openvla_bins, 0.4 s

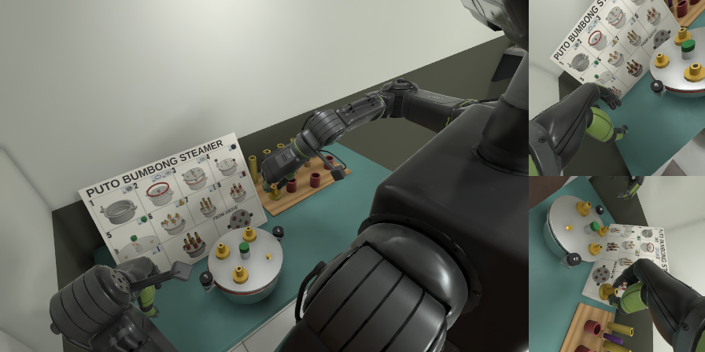R 27 31 723, -11 49 87, -91 29 -29, 4, tips 16 33 124, 16 60 125, 7 45 63, -10 43 56, -22 42 51. L -217 239 521, 5 78 62, 35 57 -75, 41, tips 15 -19 124, 23 -75 125, 6 -75 125, -10 -40 66, -22 -39 60. Base. Camera 1470, -6 -78 -62

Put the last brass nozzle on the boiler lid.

120 172 75 125 96 103 0 128 128 128 128 128 128 128 128 128 128 128 128 128 128 128 128 128 128 128 128 128 108 128 128 128 128 128 128 128 128 128 128 128 128 128 128 128 128 128 128
